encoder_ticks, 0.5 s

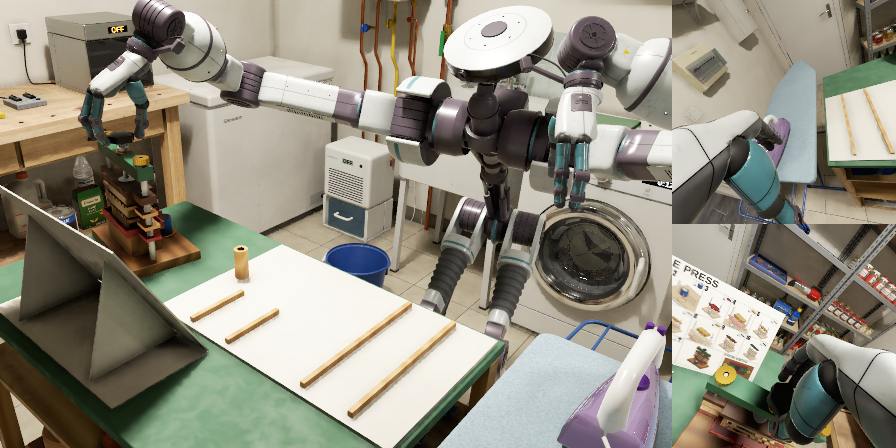R joints 147 74 -81 89 72 -91 36, 744 -608 283, -1 -1 -100, 90 -43 -1, 54, tips 21 20 153, 33 95 154, 9 96 154. L joints 152 65 -71 136 91 -111 86, 514 251 286, 0 0 -100, -94 -34 0, 119, tips 21 14 152, 30 -130 154, 6 -130 154. Torso joints 279. Camera 1583 394 684, -78 -44 -44, -50 87 3
3715,2884,1130,3065,2864,1015,2461,54,21,20,153,33,95,154,9,96,154,3780,2787,1244,3596,3086,780,3027,119,21,14,152,30,-130,154,6,-130,154,279

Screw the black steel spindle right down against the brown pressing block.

3674,2863,1186,2877,3222,1053,1761,60,21,18,153,33,98,154,9,98,154,3781,2787,1244,3595,3086,779,3026,119,21,14,152,30,-130,154,6,-130,154,278
